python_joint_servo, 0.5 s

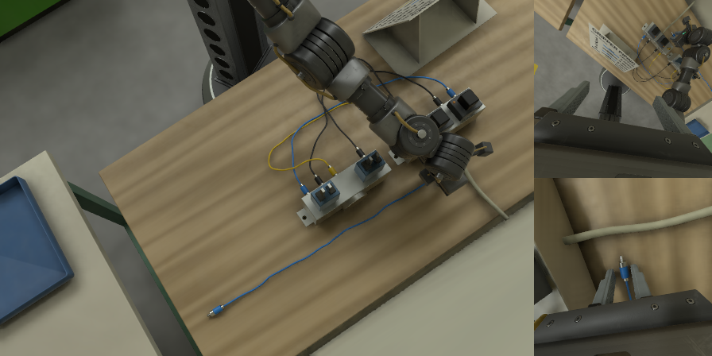R joints 42 4 12 36 -12 -75 -61, 654 -294 15, 8 14 -99, 87 -49 0, 28. L joints 148 -3 -122 93 -49 56 -169, 457 1 571, 0 0 -100, 0 -100 0, 110. Torso joints 940. Base. Camera 535 -691 1111, -19 18 -96, 87 48 -8
right.servo_j([0.734, 0.062, 0.217, 0.624, -0.216, -1.302, -1.057])
right.gripper.move(0.028)
left.servo_j([2.574, -0.061, -2.131, 1.622, -0.856, 0.969, -2.957])
left.gripper.move(0.110)
torso.move(0.940)
base.move(0.000, 0.000, 0.000)

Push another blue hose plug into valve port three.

right.servo_j([0.735, 0.062, 0.216, 0.619, -0.215, -1.300, -1.057])
right.gripper.move(0.000)
